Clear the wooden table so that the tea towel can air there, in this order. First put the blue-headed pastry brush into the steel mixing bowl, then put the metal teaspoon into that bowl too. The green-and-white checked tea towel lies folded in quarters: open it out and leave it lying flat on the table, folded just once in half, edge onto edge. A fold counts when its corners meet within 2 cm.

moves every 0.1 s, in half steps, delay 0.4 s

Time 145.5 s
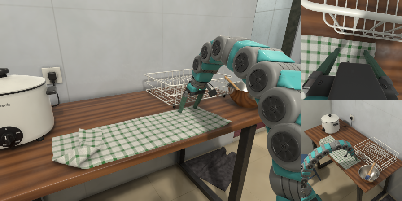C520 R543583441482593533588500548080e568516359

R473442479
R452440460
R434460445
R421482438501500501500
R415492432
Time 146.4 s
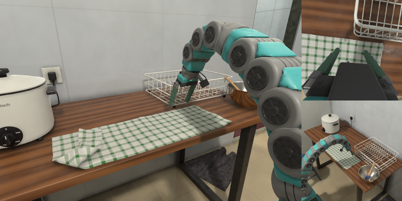C520 R526570428482592534588500548080e557509345

R414492433500500503500
R417492433
R418492432
R417494433501500501500
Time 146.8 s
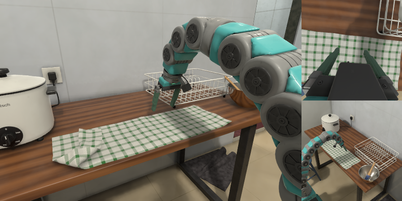C520 R507569413483592534588499547080e545507333

R417494433
R417492430
R418494432499502501500
R418496432
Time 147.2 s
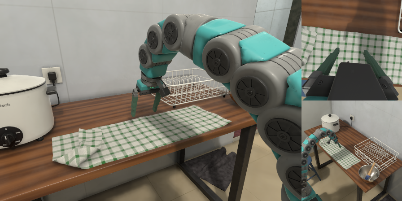C520 R488568399482592535588499547080e534507323

R417494433500500503500
R420494436
R428498442
R442496456501500501500
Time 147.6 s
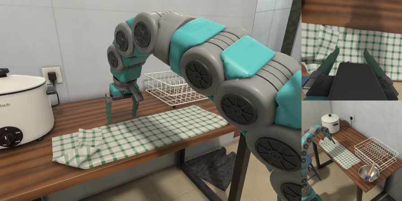C520 R466567382483592536589499545080e522510315

R462498467
R480498483
hold
hold
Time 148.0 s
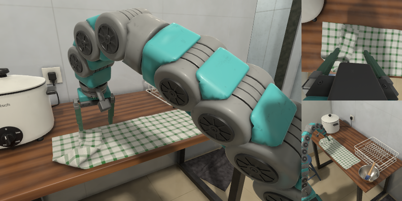C520 R451566370482591536589499545080e513513311

R503498500499500501500
hold
R503498500
hold
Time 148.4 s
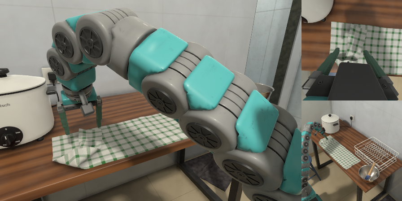C520 R447566367482591537589499545080e511514311

R503496503
hold
R503498500
hold
hold
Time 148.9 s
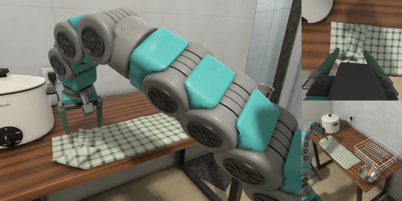C520 R447566367482591536589500545080e511514312

R510512507499504501460
R518528516499508501460
R524542521497512500460
R527546524496514501460
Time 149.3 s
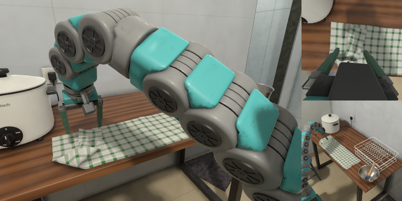C520 R447566367482591536589500545080e511514312

R525544523496514501460
R518532516497510500500
R511522509
R506514503
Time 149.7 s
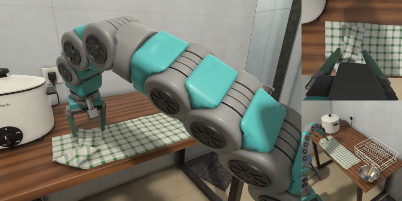C520 R452575372484592535593502538060e512515312

R503510500
R503510500
hold
hold
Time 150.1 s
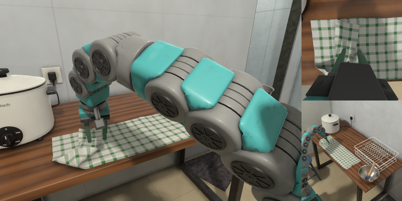C520 R454581375486593534594502534029e512517312

hold
R501500499
R501502499
R501504499
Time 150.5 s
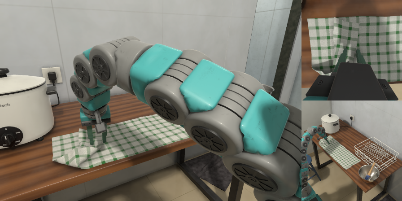C520 R454583375486593535594502534029e512517312

hold
R503504500
hold
R501506499
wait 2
R503506500500502500490
R503506500500502500490
R501506499499500499490
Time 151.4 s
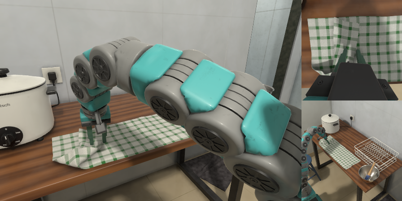C520 R454583375485592535594502534029e512517312

hold
R503506500497500500490
R504506501500500500490
R503506500500500500490
R503506500499500499492
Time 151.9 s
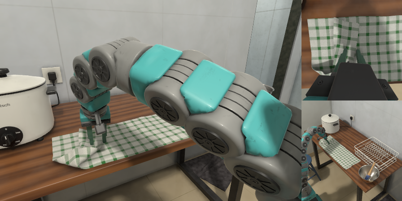C520 R454583374486592535594502533021e512517311

R504506501499500499495
hold
hold
hold
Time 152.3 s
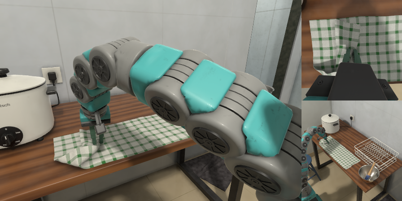C520 R454583374485592535594503533007e512517311

hold
hold
hold
hold
hold
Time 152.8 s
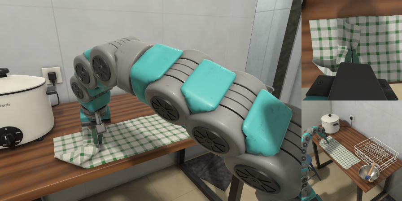C520 R454583374485592535594503533003e512517311

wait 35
R499488499
R494478497
R494472497
R496470496
R497480497
hold
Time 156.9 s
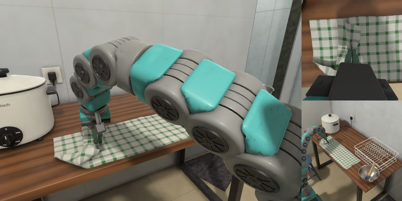C520 R454582374486593535594502533003e512517312

R503498500
hold
hold
R501498499
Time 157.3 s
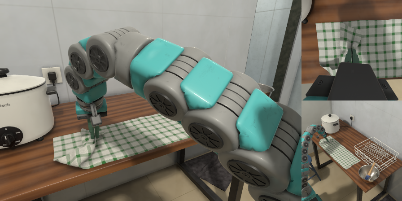C520 R453577374486593535594502533003e512516313

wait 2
R490486493503498497500
R477472489507496496500
R470468487507496496500
R470470487507496496500
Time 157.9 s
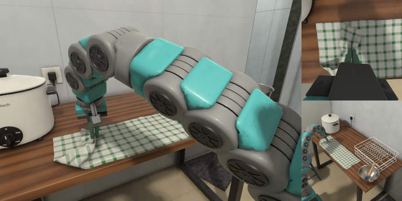C520 R453577374486593535594502533003e512516313

R468474484509494494500
R466482483510494493500
R463498483510492493500e460526497
R463510483511490492500e460522480
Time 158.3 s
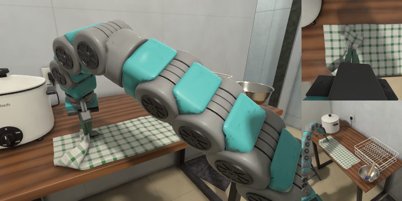C520 R447571371488591539593497536003e507518315

R466520483511490492500e460522477
R469526486511492492500e466524474
R475528486509494492500e466522477
R477530486509498492500e463526480
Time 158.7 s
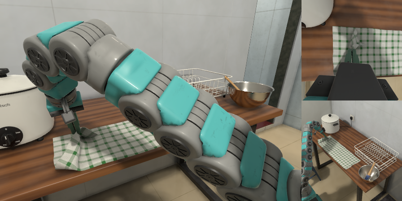C520 R437571367492588546590487541003e499524314

R483530489507500493500e466524483
R486528491504500493500e472518483
R490520493503498494500
R493514493503500497500
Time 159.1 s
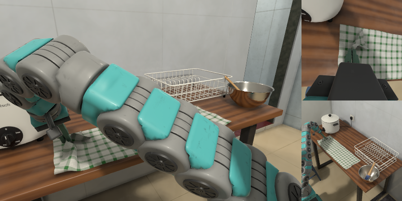C520 R431578364496586552588478543003e491528310

R496506496
hold
R503498500
hold
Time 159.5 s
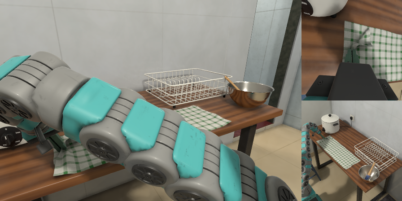C520 R429582363499585553587474543003e487531307

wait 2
R501498499500498500528
hold
R501498499500500500500
hold
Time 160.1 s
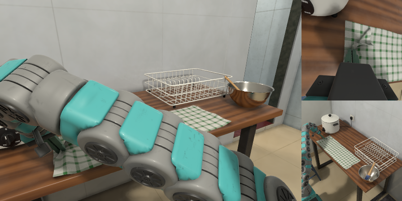C520 R429582363499585553587474543003e487532307

hold
hold
hold
hold
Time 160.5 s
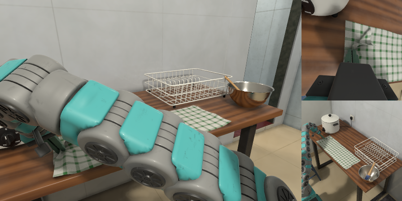C520 R429582363499585553587474543009e487532307

hold
hold
hold
R501492496500500500500
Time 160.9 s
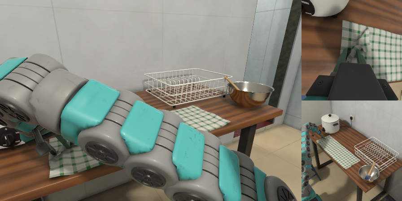C520 R429582363498584553587474543030e487531307

R501474487501500501500e501488484
R509456492500500508500e517466483
R518444501496500516500
R525450526489500520500
R531468545482500518500
R531478551482500515500
R522482542486500514500
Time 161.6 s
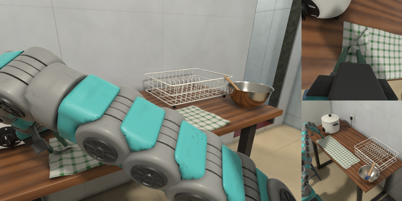C520 R430575361495585553588478543031e492525305

R514488525491500511500
hold
hold
R501498499
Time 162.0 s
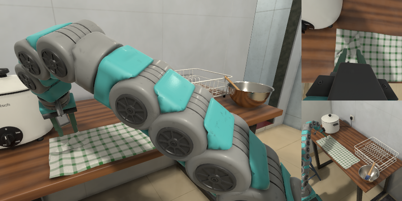C520 R436568372482589542589497545031e502518315

hold
R508510503497500500500
R517530506494500500500
R523544509493500499500
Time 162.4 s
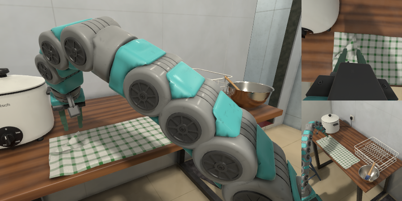C520 R436568373480589540589500545031e503517316

R524550510492498500500
R521542507492498500500
R513526504
R507520501
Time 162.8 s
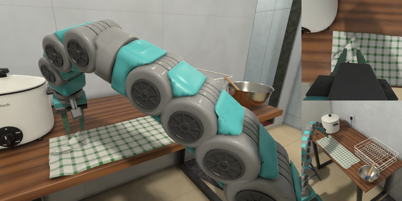C520 R439573374480591538589501545031e505517318

R506518500
R503510500
hold
R500502500500500500497
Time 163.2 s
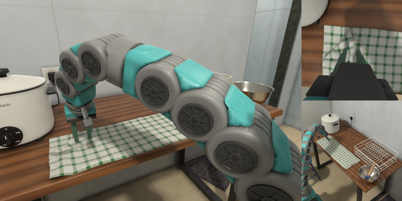C520 R442581375480592534589503545031e508517320

R500502500500500500508
hold
hold
hold
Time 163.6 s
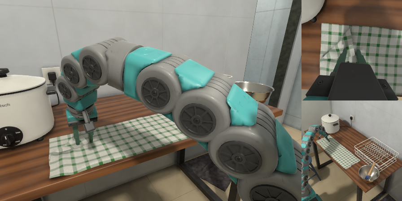C520 R442583375480592534589502545030e508517320

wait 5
R500504500
hold
hold
R500506500
hold
hold
R500506500499500499490
R500506500499500499490
R500506500500500500490
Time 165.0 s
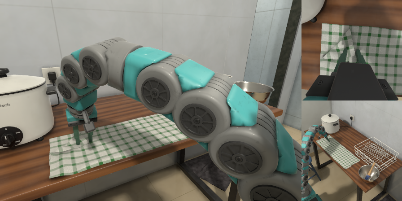C520 R442583375480592534589502545029e508517319

hold
hold
R501506501500500500490
R503506500500500500490
R503506500499500499493
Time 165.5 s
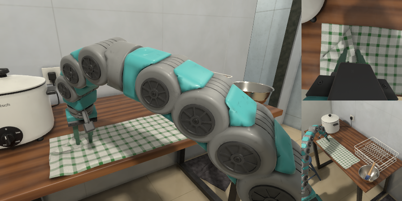C520 R442583375481592534589502545027e508517319

hold
hold
hold
R501506501
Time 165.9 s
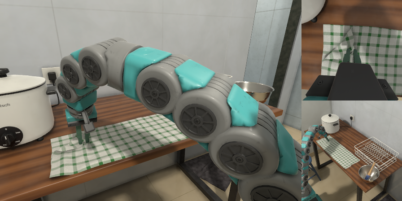C520 R442583375480592534589503546006e508517319

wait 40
R499492501500500500500
R496486501
R494480500500500500495
R496476499
R496474499
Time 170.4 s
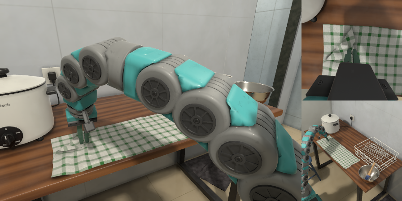C520 R442583375480592534589502545004e508517320

R496474499
R499484499
hold
hold
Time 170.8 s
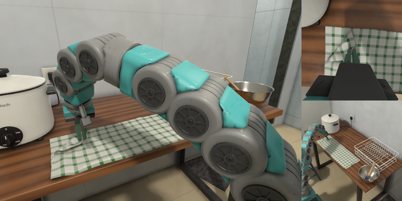C520 R440578375481592533589502545003e506517321

R503498500
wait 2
R486486500504508504500
R469476503508518511500
R459472504511522514500
R459474504511522514500
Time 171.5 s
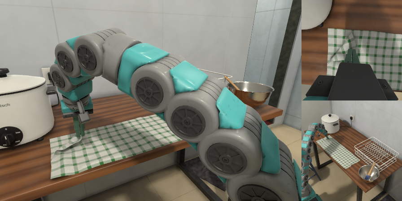C520 R440576375481592533589502545002e506517321

R456484504511524517500
R453490507511524517500
R455502506510522516500
R458516506508522514500
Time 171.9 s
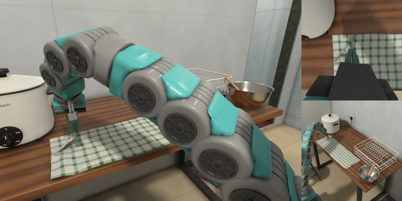C520 R432571376479588543595507532002e500520318

R466518506507520513500
R472516506507516510500
R482514504506512509500
R486516503503510506500
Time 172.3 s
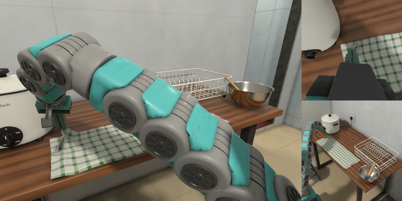C520 R423571377478583552597515517002e491527317

R487516501503510506500
R487516501503508506500
R490514501501508504500
R492512503501508504500
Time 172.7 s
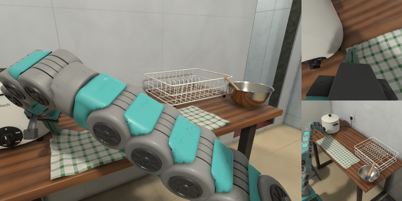C520 R417575379479579558598521507002e487532316

R494506503
R500498500
hold
hold
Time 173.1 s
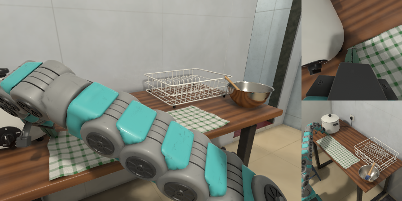C520 R414579379480578560597524501002e483536316

hold
hold
R501496499
hold
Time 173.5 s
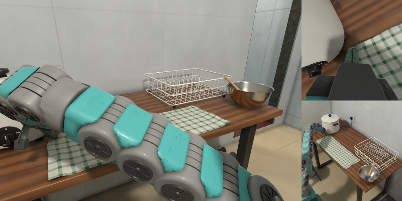C520 R413580379480577561597525500002e483536316

hold
R501498499500500500516
hold
hold
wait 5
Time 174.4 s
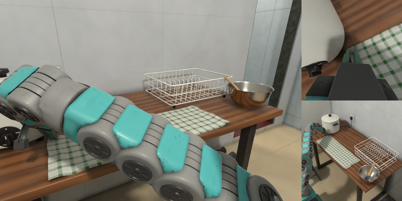C520 R413580379481577561597525500018e483536316

R503494497
R504480490501500501500
R509466480503500503500
R520454472500496500500
R531448466497492494500
R543452469496484490500
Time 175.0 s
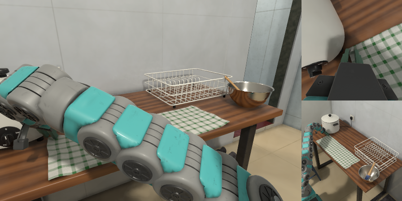C520 R413578379480577561597525500018e483536315

R550460473493476487500
R557460475492474483500
R557464472492472483500
R557462472492472483500
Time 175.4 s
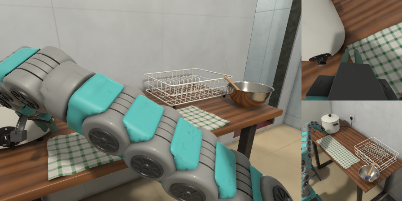C520 R419569372478578559597522507018e490527310

R558462473492474483500
R552464476493476484500
R551466478493478487500
R542472480494480489500
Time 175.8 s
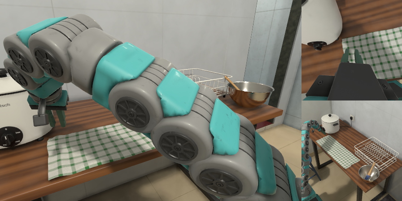C520 R431561366477584549596511526018e502516308

R531478486496486490500
R517488494497494494500
R507496499499498499500
hold
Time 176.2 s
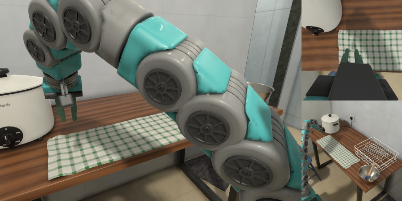C520 R442554361477588541590504542018e511509307

hold
R499500501499506504500
R494504506499512507500
R489508508496518510500
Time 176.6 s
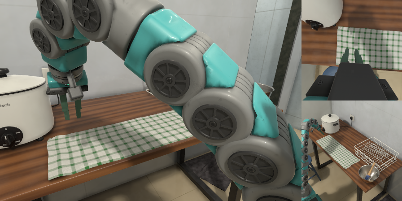C520 R444553360477589539589503545018e512509308

R484512510493524513500
R483516514493528516500
R483518514494530517500
R480516514493532518500
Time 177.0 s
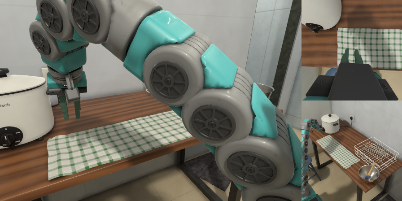C520 R442554361477589540592508538018e511509309

R479514515493532518500
R479516515493530518500
R482514513493530518500
R483514514493532518500
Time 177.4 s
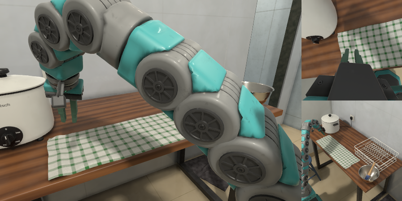C520 R438558365475588540597520515018e508512311

R482514515493532518500
R479516515493530518500
R479516515494530520500
R482516515493532518500
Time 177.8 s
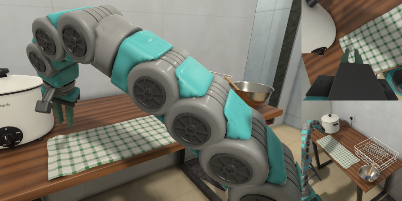C520 R433562368474587541594533490018e505515313

R483516514493532518500
R480518514493530518500
R480516514493530518500
R479516515493532518500
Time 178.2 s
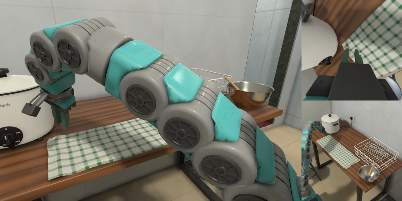C520 R428566372472586543583544466018e501518315

R480514514493532518500
R482512513494528517500
R484514513496526516500
R489514511496522513500
